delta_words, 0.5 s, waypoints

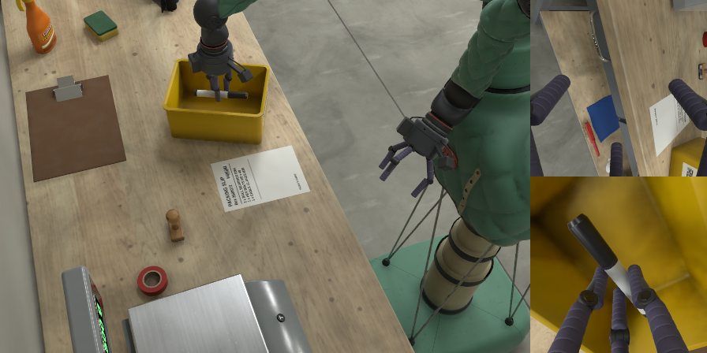R -118 1052 1033, 1 100 1, -13 1 -99, 25. L 277 1057 759, -55 70 -44, -55 -71 -44, 102. Camera 1149, 0 81 59, 100 0 0

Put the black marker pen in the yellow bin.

R down 77 tipaway 0 close 25 L right 0 tipaway 0
